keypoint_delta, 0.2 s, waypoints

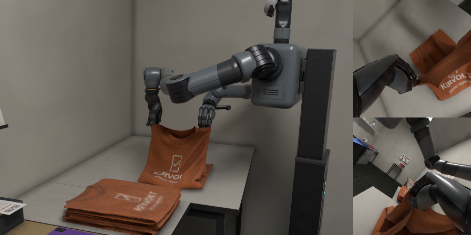R 144 322 1511, -14 83 -54, -22 -56 -80, 0, tips 17 43 121, 24 56 125, 6 55 124, -13 50 121. L -96 322 1565, -13 84 -53, -22 -55 -81, 0, tips 17 -43 121, 24 -58 124, 6 -56 123, -13 -53 121. Base. Camera 550, 0 18 98, 100 -3 0

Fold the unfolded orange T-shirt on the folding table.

R506500511500500499500500499t502513495i499488495m500496498r500501500 L500500513499500500499500500t502488495i499510496m500503499r500500500 B500500500
